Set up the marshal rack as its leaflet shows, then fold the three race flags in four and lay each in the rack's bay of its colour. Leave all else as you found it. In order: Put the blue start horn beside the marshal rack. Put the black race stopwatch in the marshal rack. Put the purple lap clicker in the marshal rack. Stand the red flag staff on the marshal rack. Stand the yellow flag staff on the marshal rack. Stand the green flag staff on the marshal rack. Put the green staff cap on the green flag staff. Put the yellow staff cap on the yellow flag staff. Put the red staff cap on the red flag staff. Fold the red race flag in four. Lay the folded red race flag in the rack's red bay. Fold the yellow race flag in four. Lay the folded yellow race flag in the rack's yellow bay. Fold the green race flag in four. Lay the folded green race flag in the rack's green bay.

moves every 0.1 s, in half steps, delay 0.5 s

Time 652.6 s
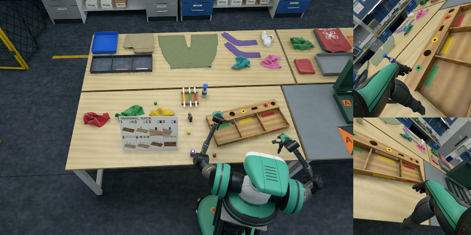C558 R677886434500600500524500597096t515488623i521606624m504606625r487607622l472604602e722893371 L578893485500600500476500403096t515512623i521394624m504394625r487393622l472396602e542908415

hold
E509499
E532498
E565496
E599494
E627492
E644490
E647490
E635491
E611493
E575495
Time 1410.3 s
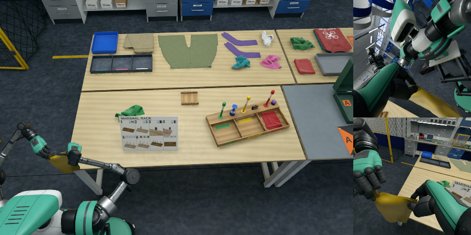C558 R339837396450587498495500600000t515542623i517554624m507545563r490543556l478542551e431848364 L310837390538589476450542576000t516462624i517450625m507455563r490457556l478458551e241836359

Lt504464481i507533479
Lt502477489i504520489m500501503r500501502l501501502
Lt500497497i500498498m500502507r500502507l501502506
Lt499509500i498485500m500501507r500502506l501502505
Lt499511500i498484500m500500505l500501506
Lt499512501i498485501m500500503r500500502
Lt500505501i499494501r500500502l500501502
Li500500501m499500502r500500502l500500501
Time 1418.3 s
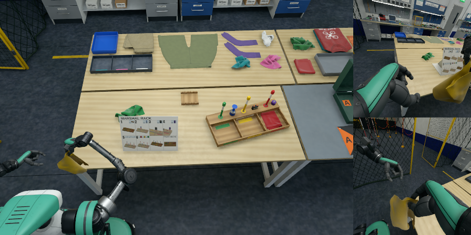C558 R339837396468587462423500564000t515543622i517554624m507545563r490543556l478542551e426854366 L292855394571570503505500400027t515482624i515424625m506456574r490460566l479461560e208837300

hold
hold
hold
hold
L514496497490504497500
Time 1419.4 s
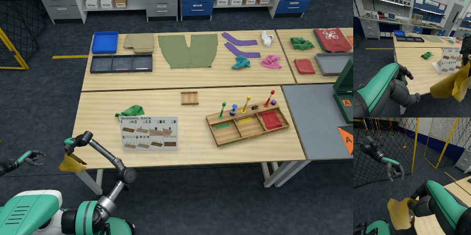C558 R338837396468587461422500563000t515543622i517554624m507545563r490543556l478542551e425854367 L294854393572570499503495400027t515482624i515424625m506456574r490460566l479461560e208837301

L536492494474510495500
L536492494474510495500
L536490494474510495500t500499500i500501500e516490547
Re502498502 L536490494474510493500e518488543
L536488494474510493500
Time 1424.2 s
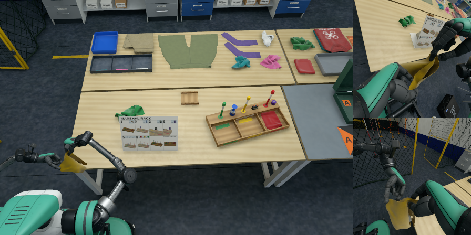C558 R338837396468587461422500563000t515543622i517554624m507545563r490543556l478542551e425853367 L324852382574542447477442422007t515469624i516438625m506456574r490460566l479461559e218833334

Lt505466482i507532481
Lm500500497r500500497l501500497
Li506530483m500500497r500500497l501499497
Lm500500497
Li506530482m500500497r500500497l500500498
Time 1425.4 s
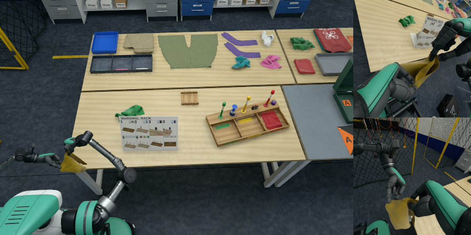C558 R338837396468587461422500563000t515543622i517554624m507545563r490543556l478542551e425853367 L324852382574542447477442422000t516461623i517447624m506456568r490460560l479460554e218833334

R512512499500530496500 L491490514525496517500r499498499
R512512499502530498500 L493490516525494517500t505465481
R512512499502530496500 L493490514523494517500i507532480
R510510499502530496500 L495492514523494517500e504480500
R510510499502528496500 L493492514523496519500e504478500
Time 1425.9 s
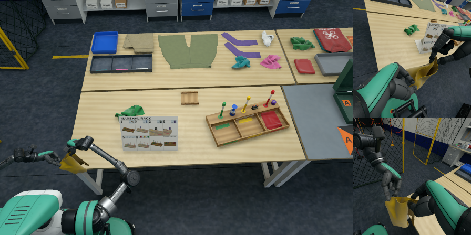C558 R341839396463588469437501578000t515543622i517554624m507545563r490543556l478542551e431853363 L323850385569559458486453413000t516461623i517447624m506456563r490459557l479459551e218830334

R510512499502528496500 L493492514523496519500
R512512501500530496500 L493492514523496517500
R512508501502530498500 L495490514525494517500
R510510499502530498500 L493492514525494517500
R510512499502530496500 L493492514523494517500
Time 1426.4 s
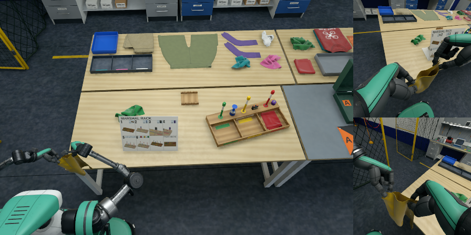C558 R344842397459589481460501592000t515543622i517554624m507545563r490543556l478542551e436853360 L320849390560576475496471404000t515461623i517447625m506455563r490457556l478458551e219826334

R508510498500522496500 L495494510517496513500
R504504500500510498500 L498496504
L498498502
hold
hold
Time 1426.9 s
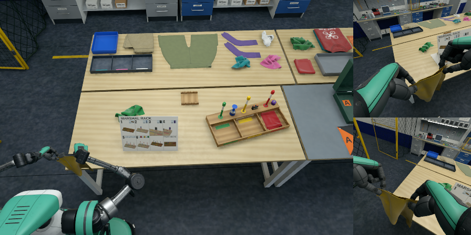C558 R346845397457590493485500599000t515543622i517554624m507545563r490543556l478542551e438852358 L318847394548588494503492400000t515461623i517447625m506455563r490457556l478458551e220822335

hold
hold
L500500498
hold
hold
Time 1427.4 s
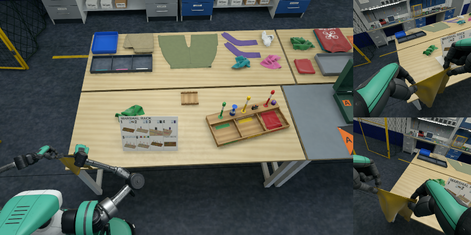C558 R347846397458591498495500600000t515543622i517554624m507545563r490543556l478542551e438851358 L317847396543590502505500400000t515461623i517447625m506455563r490457556l478458551e221821336

hold
hold
hold
R497498524 L499498522
R496494538 L500496536
R496492500 L502494498
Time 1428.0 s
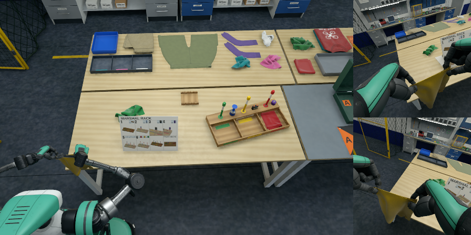C558 R347846397458591498494500600000t515543622i517554624m507545563r490543556l478542551e438851358 L317847396543590502505500400000t515461623i517447625m506455563r490457556l478458551e221821335

R498492456 L502494454
R499496482e504494496 L499494480e495494490
R500500534 L498500532
R500506530 L501506528
R501510490 L503514488
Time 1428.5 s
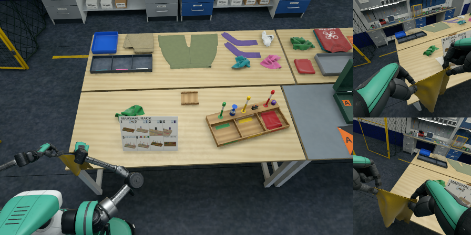C558 R347846402458591497495500600000t515543622i517554624m507545563r490543556l478542551e437851359 L317846400543590502505499400000t515461623i517447625m506455563r490457556l478458551e222821337

R499504472 L502504470
R499498478 L501498480
R500498492500502500500
hold
hold
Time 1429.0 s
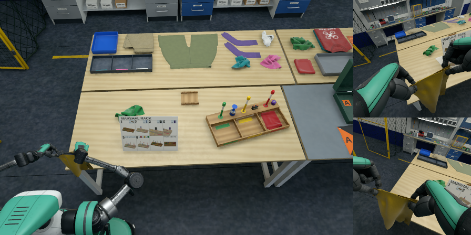C558 R347846401458591497494500600000t515543622i517554624m507545563r490543556l478542551e437850359 L318847399543590501505499400000t515461623i517447625m506455563r490457556l478458551e222821337

hold
hold
hold
hold
hold
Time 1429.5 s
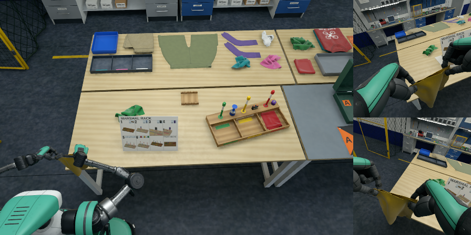C558 R347846397458591498495500600000t515543622i517554624m507545563r490543556l478542551e438851359 L318847395543590502505500400000t515461623i517447625m506455563r490457556l478458551e221821336

L500500500
hold
hold
hold
hold
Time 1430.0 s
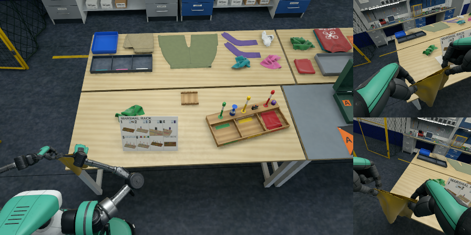C558 R347846397458591498495500600000t515543622i517554624m507545563r490543556l478542551e438851359 L318847395543590502505500400000t515461623i517447625m506455563r490457556l478458551e221821336

hold
hold
hold
hold
hold
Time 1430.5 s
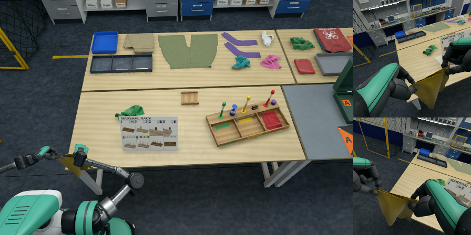C558 R347846398458591498495500600000t515543622i517554624m507545563r490543556l478542551e438851359 L318847395543590502505500400000t515461623i517447625m506455563r490457556l478458551e221821336

hold
hold
hold
hold
hold
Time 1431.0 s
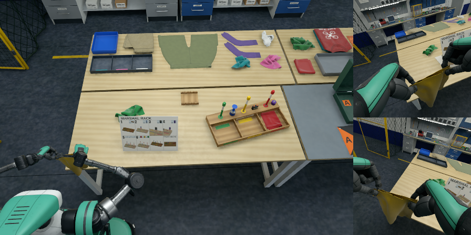C558 R347846398458591498495500600000t515543622i517554624m507545563r490543556l478542551e438851359 L318847395543590502505500400000t515461623i517447625m506455563r490457556l478458551e221821336

hold
hold
hold
hold
hold
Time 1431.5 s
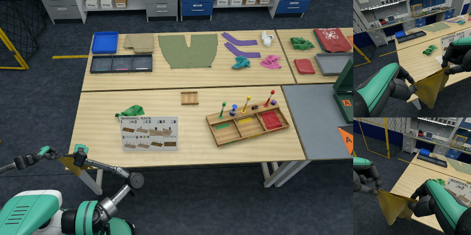C558 R347846398458591498495500600000t515543622i517554624m507545563r490543556l478542551e438851359 L318847395543590502505500400000t515461623i517447625m506455563r490457556l478458551e221821336

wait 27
R489464561 L505462564
R477444603 L509438605e545472550
R481500525 L513496527e515490517
R495586398 L511584400e466522462
R503564402 L507564404502500500500
R501462524 L501456526
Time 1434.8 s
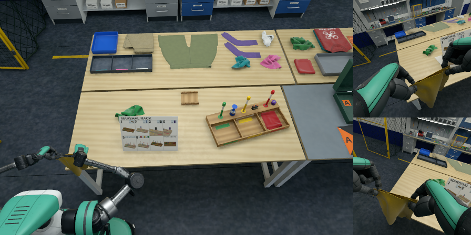C558 R347846398458591498495500600000t515543622i517554624m507545563r490543556l478542551e438851359 L318847396543590502505500400000t515461623i517447625m506455563r490457556l478458551e221821336

R496410614 L498404614
R500496542 L502490538
R508598418e557542449 L509592410e466524462
R514586389 L502580382
R514496453 L490496453
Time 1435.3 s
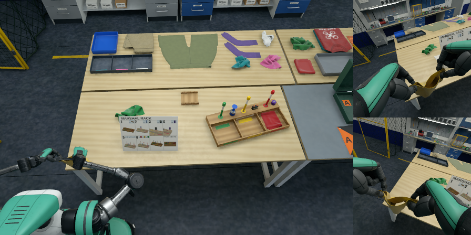C558 R344849396458591499496499600000t515543622i517554624m507545563r490543556l478542551e437853359 L320849394543590503505501400000t515461623i517447625m506455563r490457556l478458551e221821337

R507458514 L485462519
R502478530 L490482532
R499500518
hold
hold
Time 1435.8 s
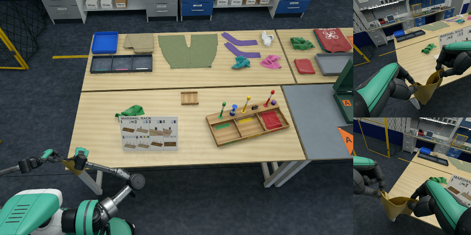C558 R346853394458591498495500600000t515543622i517554624m507545563r490543556l478542551e439854357 L320851392543590503505501400000t515461623i517447625m506455563r490457556l478458551e221822337

hold
L500498500
R500502502 L500500504
L500500502
hold
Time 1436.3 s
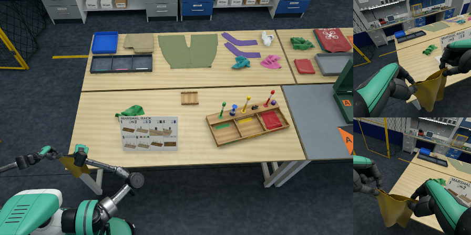C558 R346849398458591498495501600000t515543622i517554624m507545563r490543556l478542551e438852358 L319848396542591502505500400000t515461623i517447625m506455563r490457556l478458551e222821336

hold
hold
hold
hold
hold
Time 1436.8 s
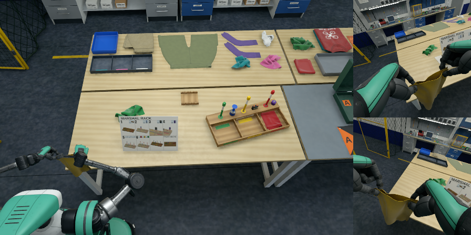C558 R346849398458591498495500600000t515543622i517554624m507545563r490543556l478542551e438852358 L319848396542591502505500400000t515461623i517447625m506455563r490457556l478458551e222821336

hold
hold
hold
hold
hold
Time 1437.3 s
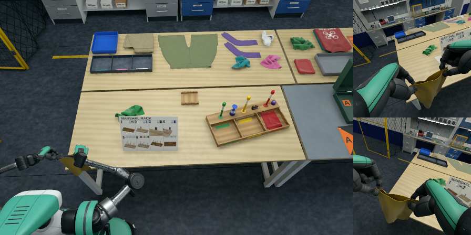C558 R346849398458591498495500600000t515543622i517554624m507545563r490543556l478542551e438852358 L319847395542591502505500400000t515461623i517447625m506455563r490457556l478458551e222821336

hold
hold
hold
hold
hold
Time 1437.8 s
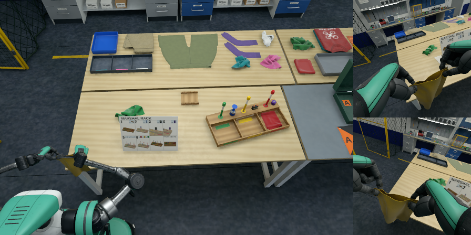C558 R346849397458591498495500600000t515543622i517554624m507545563r490543556l478542551e438852358 L319847395542591502505500400000t515461623i517447625m506455563r490457556l478458551e222821336

hold
hold
hold
hold
hold
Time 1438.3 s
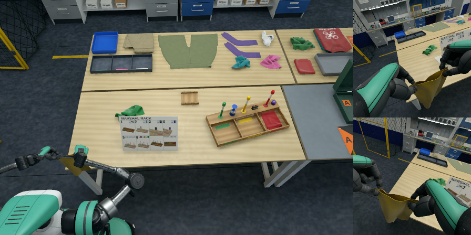C558 R346849397458591498495500600000t515543622i517554624m507545563r490543556l478542551e438852358 L319847395542591502505500400000t515461623i517447625m506455563r490457556l478458551e222821336

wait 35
B499497500
B499492500
B500487501
B501483501
B500478501
B500474500
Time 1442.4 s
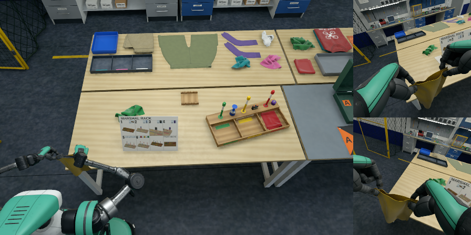C558 R346849397458591498495500600000t515543622i517554624m507545563r490543556l478542551e438852358 L319847395542591502505500400000t515461623i517447625m506455563r490457556l478458551e222821336

B500470501
B500466501
B500461502
B500458501
B500454502
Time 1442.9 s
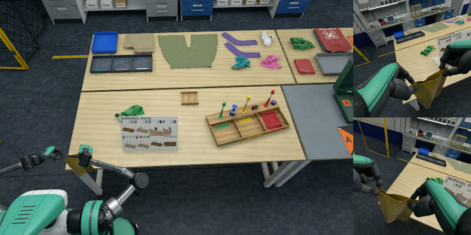C558 R354849398458591498495500600000t515543622i517554624m507545563r490543556l478542551e445852359 L326848396543590502505500400000t515461623i517447625m506455563r490457556l478458551e228821336

B500451502
B500447502
B500445501
B500442502
B500439502
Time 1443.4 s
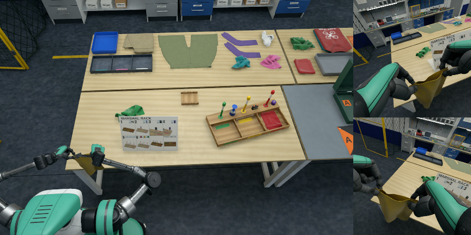C558 R373849399458591498495500600000t515543622i517554624m507545563r490543556l478542551e462852360 L345847396543590502506500400000t515461623i517447625m506455563r490457556l478458551e246821337

B500436502
B500435502
B500434503
B500432502
B500431502
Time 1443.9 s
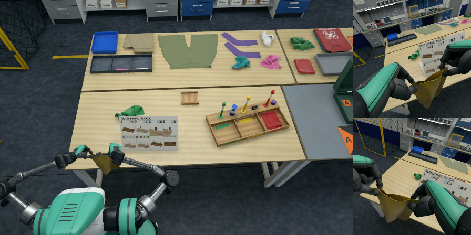C558 R399849400458591497494500600000t515543622i517554624m507545563r490543556l478542551e489852362 L372847398543590503506500400000t515461623i517447625m506455563r490457556l478458551e273821338

B500430502
B500429503
B501429503
B500430502
B500430502
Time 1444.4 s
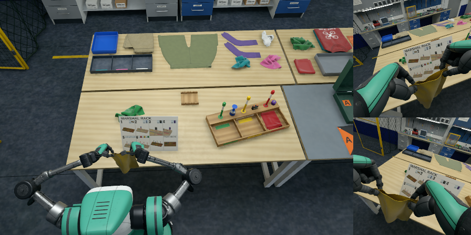C558 R432848403458591497493500600000t515543622i517554624m507545563r490543556l478542551e521852365 L405847400543590503507500400000t515461623i517447625m506455563r490457556l478458551e305821339

B500431502
B501432503
B500433502
B500434502
B500437502
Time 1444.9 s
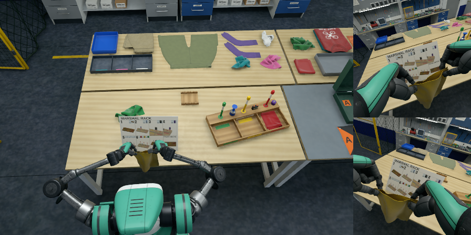C558 R467849406458591497492500600000t515543622i517554624m507545563r490543556l478542551e556852369 L440847403542591503508500400000t515461623i517447625m506455563r490457556l478458551e341821340

B500439502
B500442502
B500444502
B500447502
B500450502
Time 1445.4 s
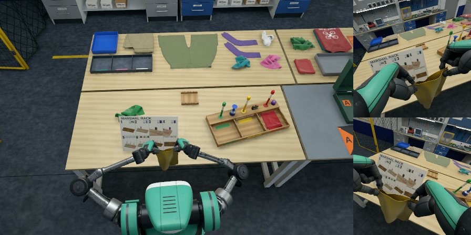C558 R500849408458591496492500600000t515543622i517554624m507545563r490543556l478542551e590852372 L473847405542591504509500400000t515461623i517447625m506455563r490457556l478458551e375821342

B500454502
B500457501
B500461501
B500465501
B500470501
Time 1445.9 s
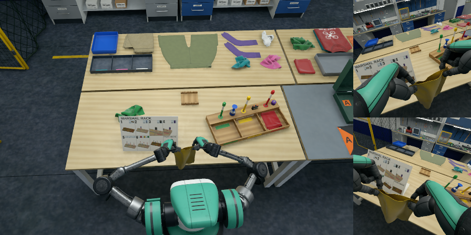C558 R528849411458591496491500600000t515543622i517554624m507545563r490543556l478542551e619852376 L501847408542591504509500400000t515461623i517447625m506455563r490457556l478458551e403821344

B500474501
B500478501
B500482501
B500487500
B500492500
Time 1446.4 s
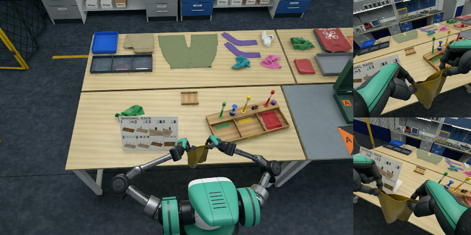C558 R548849413458591496490500600000t515543622i517554624m507545563r490543556l478542551e639852378 L520847409542591504510500400000t515461623i517447625m506455563r490457556l478458551e424821346

B500496500
B501496501
B501491502
B502484503
B503477504
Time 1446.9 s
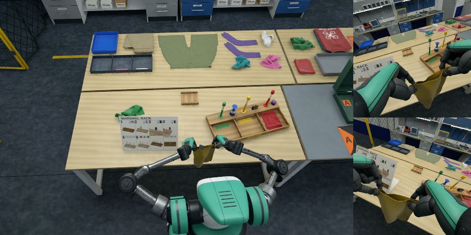C558 R557849414458591496490500600000t515543622i517554624m507545563r490543556l478542551e650852379 L530847410542591504510500401000t515461623i517447625m506455563r490457556l478458551e435821346

B505470506
B505463507
B506456508
B507450509
B508445510
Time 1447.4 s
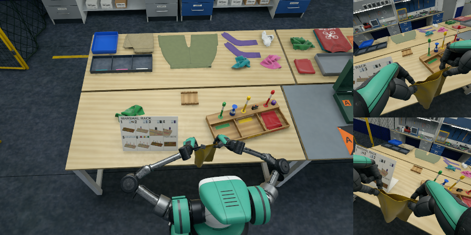C558 R560848415459591495490500599000t515543622i517554624m507545563r490543556l478542551e654852381 L532847411543590505511500401000t515461623i517447625m506455563r490457556l478458551e439821347

B509441511
B509437512
B510433513
B510430513
B511428513
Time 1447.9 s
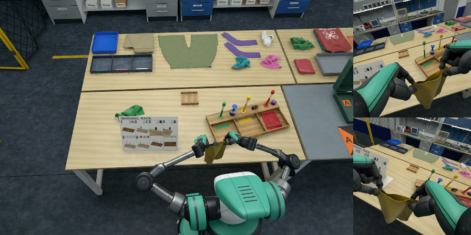C558 R578848420459591494487500599000t515543622i517554624m507545563r490543556l478542551e671852388 L551847416542590506513500401000t515461623i517447625m506455563r490457556l478458551e457821349

B511427513
B511426513
B510427514
B510428514
B510430513
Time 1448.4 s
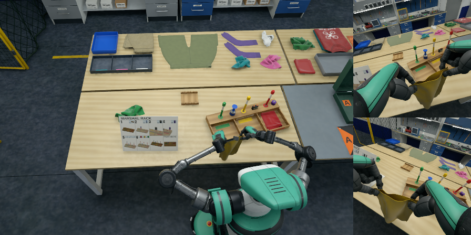C558 R606848430459591493483500598000t515543622i517554624m507545563r490543556l478542551e699852401 L579847424542590507518500402000t515461623i517447625m506455563r490457556l478458551e487821353

B510433512
B510436512
B509440511
B508444510
B507450509
